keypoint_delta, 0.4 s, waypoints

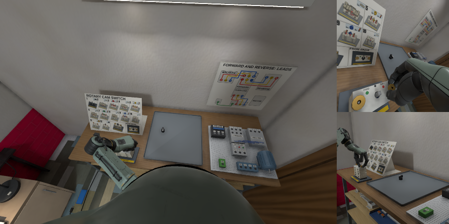R -255 842 357, 0 100 1, 84 -1 54, 16, tips 20 39 148, 30 74 149, 8 75 149, -13 52 67. Base. Camera 952, 0 79 61, 100 0 0

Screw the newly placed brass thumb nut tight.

R500500502510500507489500489t500501499i500500500m500500500r500500500
